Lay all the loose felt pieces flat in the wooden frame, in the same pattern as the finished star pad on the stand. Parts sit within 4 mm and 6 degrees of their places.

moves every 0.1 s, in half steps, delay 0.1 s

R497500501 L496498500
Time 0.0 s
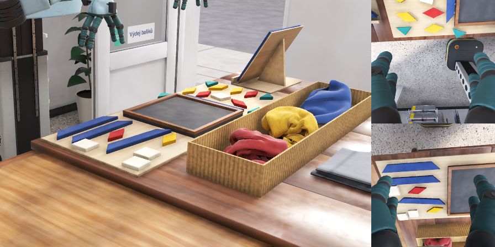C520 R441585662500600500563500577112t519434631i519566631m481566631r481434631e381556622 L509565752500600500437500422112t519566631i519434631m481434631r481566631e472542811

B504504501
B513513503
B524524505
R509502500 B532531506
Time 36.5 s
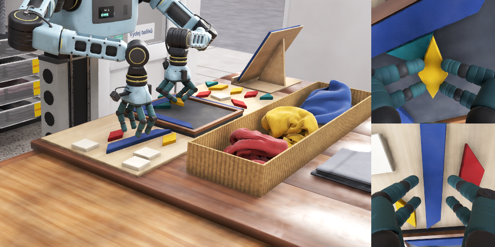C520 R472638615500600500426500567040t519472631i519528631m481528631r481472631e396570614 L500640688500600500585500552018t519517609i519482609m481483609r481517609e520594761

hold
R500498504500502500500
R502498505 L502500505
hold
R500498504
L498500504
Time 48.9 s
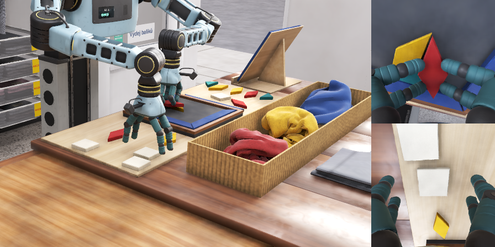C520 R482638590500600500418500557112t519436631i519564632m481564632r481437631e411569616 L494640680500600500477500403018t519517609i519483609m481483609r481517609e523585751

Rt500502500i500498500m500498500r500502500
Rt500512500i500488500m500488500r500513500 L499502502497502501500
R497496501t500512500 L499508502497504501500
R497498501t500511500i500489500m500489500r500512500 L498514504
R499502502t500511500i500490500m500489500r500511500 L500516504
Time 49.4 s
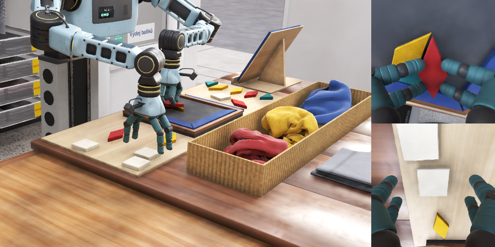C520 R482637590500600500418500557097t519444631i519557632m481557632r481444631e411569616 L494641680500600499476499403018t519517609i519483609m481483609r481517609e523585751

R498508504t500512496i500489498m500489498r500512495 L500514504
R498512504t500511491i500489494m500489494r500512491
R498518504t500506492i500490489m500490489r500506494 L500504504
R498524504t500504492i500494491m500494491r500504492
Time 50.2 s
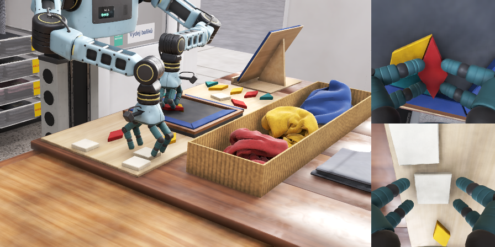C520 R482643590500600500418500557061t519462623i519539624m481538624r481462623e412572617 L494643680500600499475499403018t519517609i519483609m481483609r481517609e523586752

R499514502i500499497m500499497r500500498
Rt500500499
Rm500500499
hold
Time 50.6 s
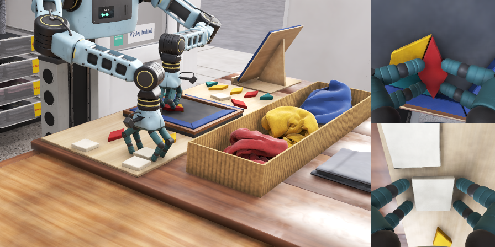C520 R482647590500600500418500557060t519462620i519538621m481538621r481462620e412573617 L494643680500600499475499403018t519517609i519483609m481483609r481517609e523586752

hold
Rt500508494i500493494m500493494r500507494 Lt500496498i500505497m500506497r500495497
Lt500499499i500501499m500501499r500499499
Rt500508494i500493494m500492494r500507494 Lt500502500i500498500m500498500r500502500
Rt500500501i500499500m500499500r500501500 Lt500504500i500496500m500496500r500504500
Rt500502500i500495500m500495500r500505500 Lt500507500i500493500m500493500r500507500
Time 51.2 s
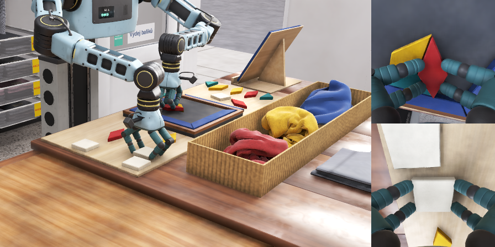C520 R482647590500600500418500557049t519468615i519534617m481533616r481467616e412573617 L494643680500600499475499403019t519517609i519482609m481483609r481517609e523586752

Rt500506499i500490498m500490498r500509498 Lt500507501i500494501r500506501
Rt500508498i500487497m500488497r500512497 Lt500504500m500495500
Ri500488497
Li500499500
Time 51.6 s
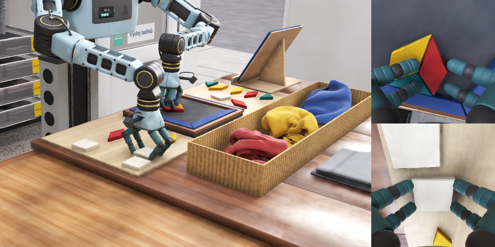C520 R482647590500600500418500557048t519468616i519533617m481532617r481468617e412573617 L494643680500600499475499403033t519525610i519476610m481476609r481524610e523586752

Lr500501500
L499496502
R498494504 L499488502
R498490504 L500478504
R498480504 L504468511500496500500
R501470507 L509464519500492500500
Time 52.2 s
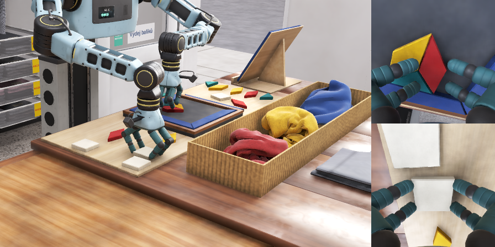C520 R482646590500600500418500557048t519468616i519533617m481532617r481468617e412573617 L494642680500600499475499403033t519525609i519475610m481475609r481525610e523585752

R507460518 L517466531500484500500
R514454537 L526470546500478500500
R528448567 L534472561500470500500
R542446595500502500500 L539472570500464500500
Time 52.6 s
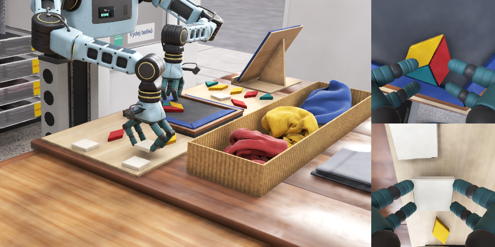C520 R483641592500600500418500557048t519468616i519533617m481532617r481468617e411571616 L497636685500600499483499402033t519525609i519475610m481475609r481525610e526583756

R554458626 L541474575502462501500
R562474647 L542476578502460501500
R567486660 L544480578502460501500
R571494662 L544482578502460501500
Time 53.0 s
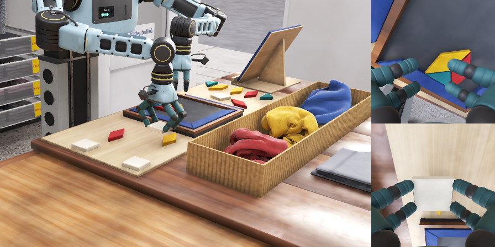C520 R491633611500600499419501558048t519468616i519532617m481532617r481468617e415570617 L504632697500600499505499400033t519525609i519475610m481475609r481525610e529582769

R569500661503502499500e583510539 L543484576502462501500
R564506653i500490497m500490497r500510497 L540488572502464501500
R555512633t500503499i500495499m500496499r500505499 L534492561502468501500
R545518607 L526498551502474501500
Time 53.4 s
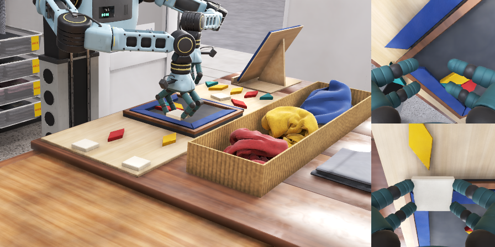C520 R503633638500600500419500559048t519468616i519532617m481532617r481468617e429572623 L511629710500600499527499404033t519525609i519475610m481475609r481525610e530579784

R531528575 L518504534503480499500
R519530547 L512510523503488499500
R507520523r500505499
hold
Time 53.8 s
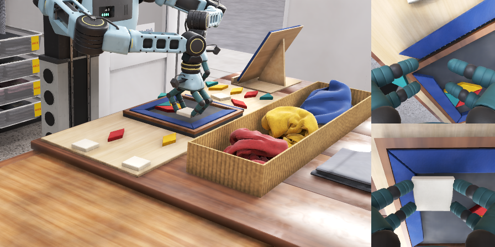C520 R510637654500600500419500559049t519468616i519533617m481533617r481467617e438574630 L515629717500600499540499408033t519525609i519475610m481475609r481525610e529577792

hold
R497500501
hold
hold
hold
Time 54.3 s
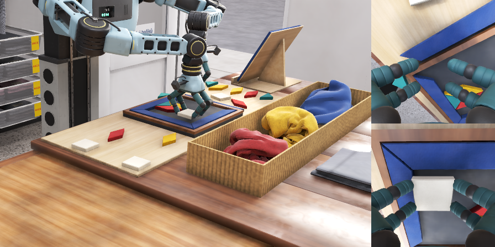C520 R511639655500600500419500559049t519468616i519533617m481533617r481467617e438575631 L516630717500600500540500409033t519525609i519475610m481475609r481525610e529577793

hold
R495500498 L496498498
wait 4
Lt500501501i500499501m500499501r500501501
Lt500507509i500493509m500493509r500507509
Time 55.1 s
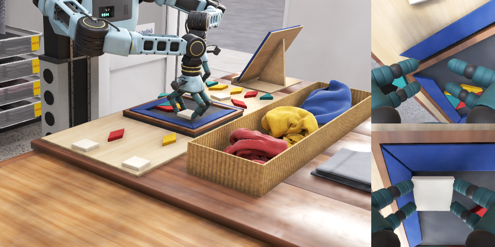C520 R510639654500600500419500559049t519468616i519533617m481533617r481467617e438575630 L516630717500600500540500409033t519525609i519475610m481475609r481525610e529577792

Lt500520519i500479519m500479519r500521519
Lt500532520i500467520m500467520r500533520
Lt500531513i500470514m500470514r500530514
Lt500519504i500477504m500477505r500523504
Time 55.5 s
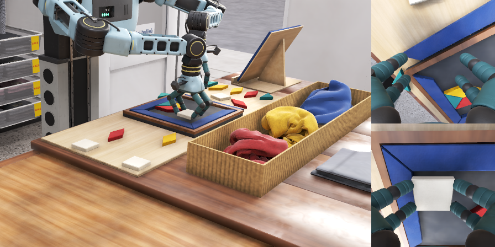C520 R510639654500600500419500559049t519468616i519533617m481533617r481467617e438575630 L516630717500600500540500409083t519551630i519451629m481451629r481549629e529577792

Lt500510499i500488500r500512500
Lt500504499
hold
L498502499498500499500
L497508501493498497500
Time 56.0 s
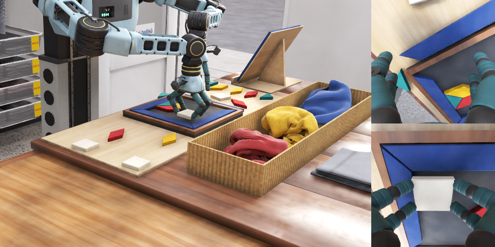C520 R510639654500600500419500559049t519468616i519533617m481533617r481467617e438575630 L516630717500600500540500409112t519566631i519434631m481434631r481566631e529577792

L497514501487498494500
L498516504484498493500
L498520504484500493500
L497528501485500494500
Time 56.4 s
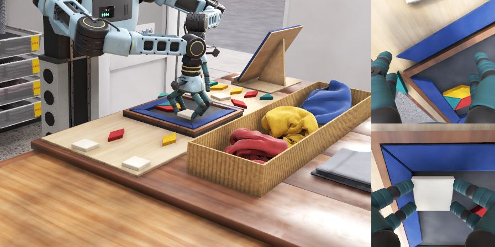C520 R510639654500600500419500559049t519468616i519533617m481533617r481467617e438575630 L516632717503600494541493409112t519566631i519434631m481434631r481566631e528577795

L497536501487500494500
L497538501491500496500
L497534501
L497524501
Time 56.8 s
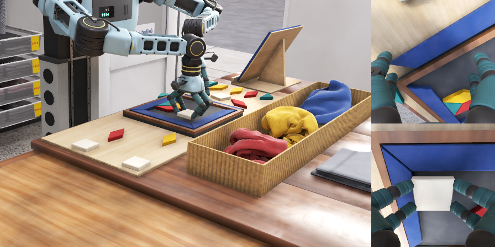C520 R510639654500600500419500559049t519468616i519533617m481533617r481467617e438575630 L516637717506599486541485410112t519566631i519434631m481434631r481566631e527578800

L499514502
L501506503
L506502507
L511500514
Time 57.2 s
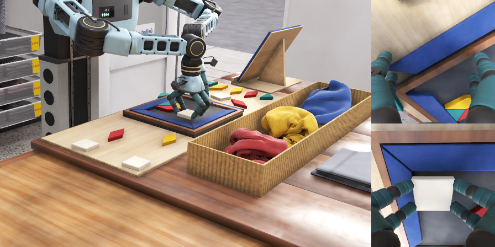C520 R510639654500600500419500559049t519468616i519533617m481533617r481467617e438575630 L516641717506599485541484410112t519566631i519434631m481434631r481566631e526579800

L517500521
L524500526
L528498530
L529498533
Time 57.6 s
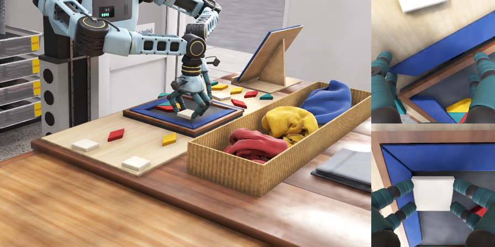C520 R510639654500600500419500559049t519468616i519533617m481533617r481467617e438575630 L519641720506599485541484410112t519566631i519434631m481434631r481566631e525577803

L529498533
L525500528
L521500522
L513500515
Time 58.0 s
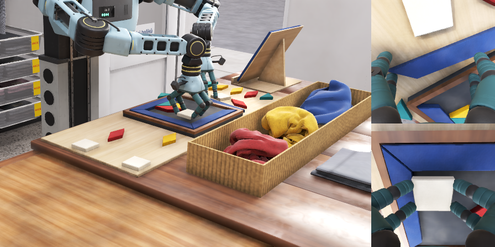C520 R510639655500600500419500559049t519468616i519533617m481533617r481467617e438575630 L524641726506599485541484410112t519566631i519434631m481434631r481566631e524574809

L507496510
L501492503
L498482499502500501500
L495464496505500502500
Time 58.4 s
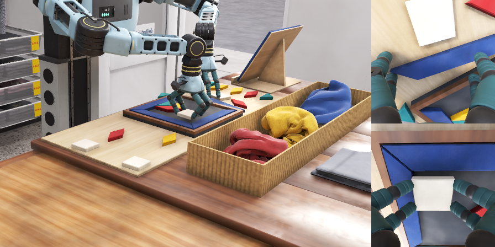C520 R510639655500600500419500559049t519468616i519533617m481533617r481467617e438575630 L526641728506599485541484410112t519566631i519434631m481434631r481566631e523572811

L495450496511500505500
L498448499515500506500
L501456503516500507500
L503472503
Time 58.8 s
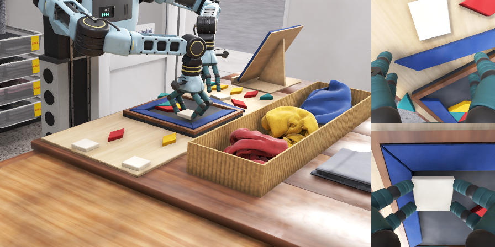C520 R510639655500600500419500559049t519468616i519533617m481533617r481467617e438575630 L526634727504599490541489409112t519566631i519434631m481434631r481566631e525572809

hold
hold
hold
L498496499501510498500t500498500i500503500m500502500r500497500
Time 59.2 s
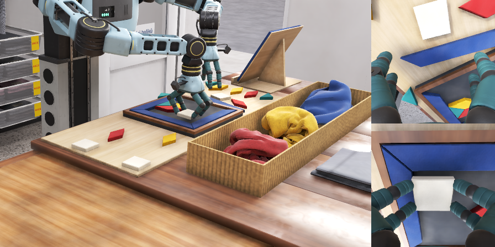C520 R510639655500600500419500559049t519468616i519533617m481533617r481467617e438575630 L526630728502600495541495409112t519566631i519434631m481434631r481566631e526571807

L499492497503522499500t500488500i500513500m500512500r500488500
L501494494503542499500t500488500r500488500
L502500490503562499500t500488500i500512500m500511500r500489500
L502508486503584497500t500489500i500512500m500510500r500489500
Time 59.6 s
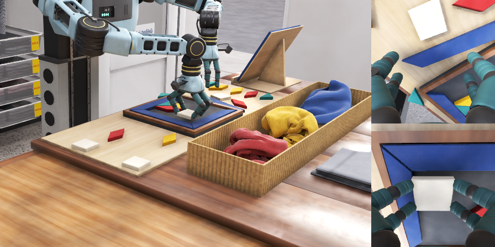C520 R510639655500600500419500559049t519468616i519533617m481533617r481467617e438575630 L527630727501600496526496404093t519555631i519445631m481444632r481556631e526571806

L503514484503602497500t500488500i500512500m500510500r500489500
L505518485505610498500t500488500i500512500m500510500r500489500
L505522485505610498500t500489500i500512500m500510500r500489500
L504522486503598499500t500488500i500512500m500510500r500489500
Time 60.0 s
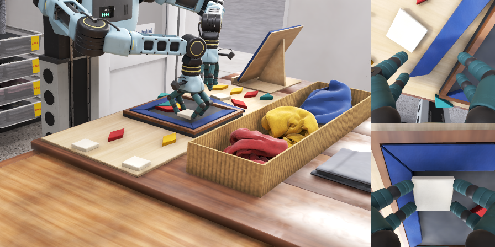C520 R510639655500600500419500559049t519468616i519533617m481533617r481467617e438575630 L528632725500600498468498405066t519541631i519458631m481455632r481544631e528573802

L500522489503582499500t500489500i500512500m500511500r500489500
L501520492502558501500t500495500i500505500m500511500r500489500
L500518496500538500500t500496500i500505500m500510500r500495500
L499512497500520500500m500505500r500495500
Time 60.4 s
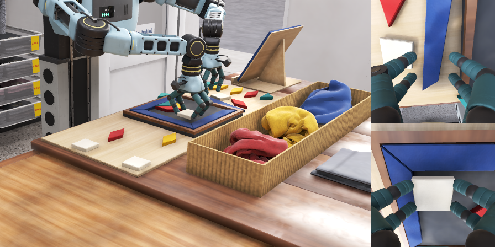C520 R510639655500600500419500559049t519468616i519533617m481533617r481467617e438575630 L528636723500600500429500430045t519530631i519469631m481467632r481531631e528574799

Lt500497499i500504499m500503499r500496499
Lt500499500i500502500r500498500
hold
Lm500501500
hold
R498502499497500497500 L498506499
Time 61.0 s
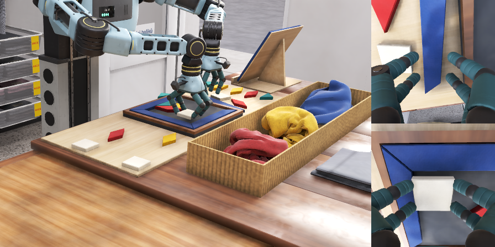C520 R510639654500600500419500559049t519468616i519533617m481533617r481467617e438575630 L528638722500600500425500434039t519528631i519472631m481472631r481528631e528574799

R496506498491498490500 L498518499
R496512500488498484500 L498526499
R496516500486498481500 L497526501
R497516501489500484500 L497522501e502502496
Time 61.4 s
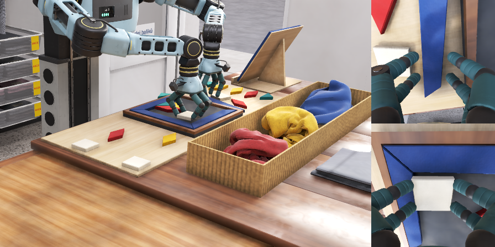C520 R510640654507600495419508558049t519468616i519533617m481533617r481467617e436575629 L529641722500600500425500434039t519528631i519472631m481472631r481528631e528575798

R496512498 L497516501
R499508497 L498510499
R499502497
hold
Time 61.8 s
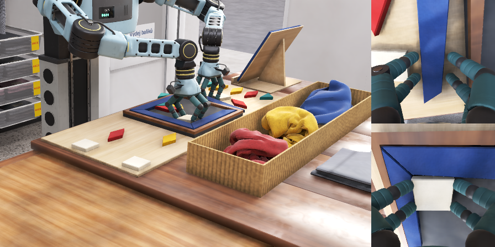C520 R510643654512599492419514557049t519468616i519533617m481533617r481468617e434577628 L528644722500600500425500434039t519528631i519472631m481472631r481528631e528576798

hold
Rt500502500i500496498m500496499r500504499 Lt500495500i500505500m500505500r500494500
Rt500501500i500499500m500499500r500501500
Rt500498501i500502501m500502501r500498501 Lt500494500i500505500m500505500r500494500
Rt500497503i500503504m500504503r500497503 Lt500494500i500505500m500505500r500494500
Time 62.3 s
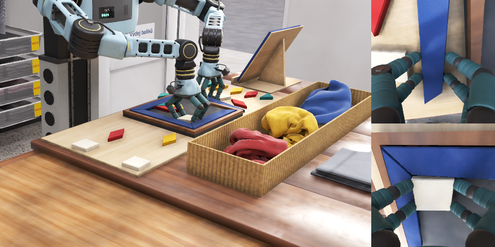C520 R510643654512599492419514557050t519468616i519533617m481533617r481467617e434577628 L528644722500600500425500434032t519524631i519475631m481475631r481524631e528576798

Ri500503503 Lt500497499i500504499m500504499r500495499
Rt500497502i500501501r500498501 Lt500494498i500511497m500510497r500490497
Rm500501500 Lt500490496i500517494m500517494r500484494
Ri500500499r500499500 Lt500489496i500518494m500518494r500483494
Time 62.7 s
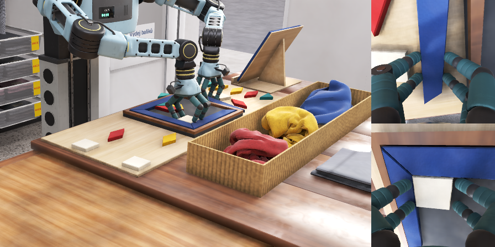C520 R510643654512599492419514557056t519464619i519536620m481537620r481464619e434577628 L528644722500600500425500434030t519522631i519476631m481476631r481522631e528576798

Rr500499500
R497490501i500501500 L497494501t500490497
R496480498i500501500 L497486501
R494468489502498501500 L499468502
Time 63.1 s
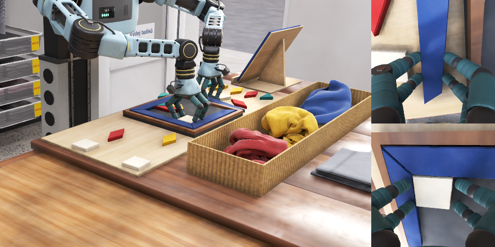C520 R510642654512599492419514557057t519463619i519536620m481537619r481464619e434577628 L528643722500600500425500434029t519522631i519477631m481477631r481522631e528576798

R488462473501494503500 L498452499
R477460444501490507500 L491444492500496500500
R464462417504484511500 L480448480500492500500
R453470388506480511500 L466462459500484500500
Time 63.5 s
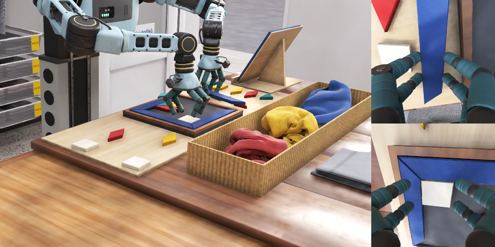C520 R508636648510599493417512554057t519463619i519537620m481537619r481463619e432574626 L528636722500600500426500433029t519522631i519477631m481477631r481522631e529574798

R447482372508476512500 L450476441500478500500
R450496375508478512500 L443490431501474498500
R457506394506482511500 L442502433501474498500
R468520425505486509500 L455516448500480500500
